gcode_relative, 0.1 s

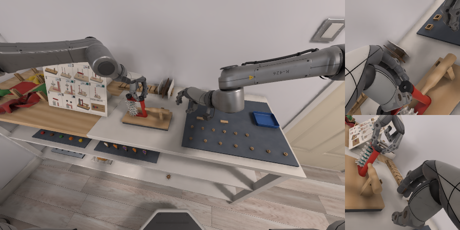R 577 -52 134, 31 28 -91, 66 62 42, 40, tips 14 23 134, 26 79 135, 7 79 136, -11 43 71. L 618 156 160, 0 0 -100, -85 52 0, 21, tips 15 -31 134, 25 -68 135, 7 -68 135, -11 -47 60. Base. Head 0 46. Camera 137 1 530, 70 0 -72, 0 -100 0

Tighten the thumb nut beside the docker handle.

T1 G91 G1 X0.0 Y0.0 Z0.0 A0.0 B0.0 C0.0 S40.0
T2 G91 G1 X0.0 Y0.0 Z0.0 A0.0 B0.0 C0.0 S5.9
